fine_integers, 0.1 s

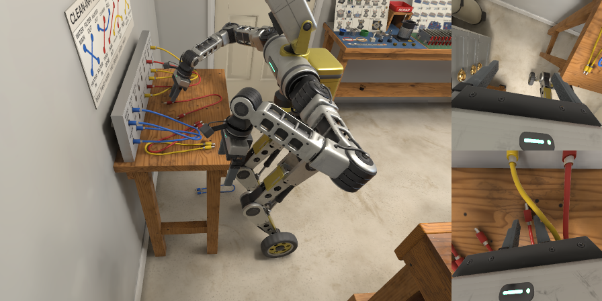R 488 -277 820, 46 9 -88, 20 -98 0, 29. L 337 380 1012, 20 0 -98, 0 -100 0, 110. Base. Camera 442 920 1590, -14 -71 -69, -99 15 4
48826,-27697,81954,-29916,-2982,-7416,2913,33727,38001,101151,-31257,11,-3082,11000,0,0,0

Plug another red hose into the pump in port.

48969,-27839,81501,-29963,-2788,-7429,3213,33724,37987,101160,-31252,11,-3081,11000,-5,-2,-1
